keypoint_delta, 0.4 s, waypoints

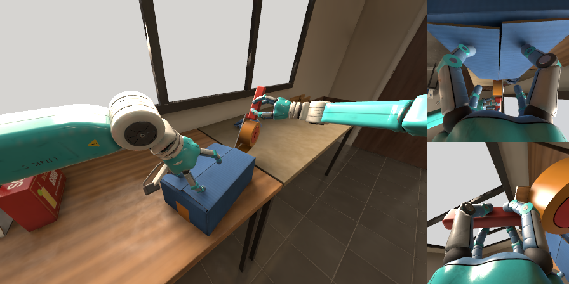R 172 166 571, -83 7 55, -50 35 -79, 27, tips 0 -20 122, 21 0 122, 0 20 123, -20 0 122. L -40 254 298, 35 82 45, -91 40 -2, 99, tips 0 56 123, 55 0 123, 0 -56 123, -56 0 123. Base. Head -16 30. Camera 398, 0 50 87, 100 0 0

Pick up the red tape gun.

R501499502492505488507495511t501526485i461501466m502459462r538501471 L499505499496503500505498501t500505500i510500499m500500500r499500500 B500500500 E504503
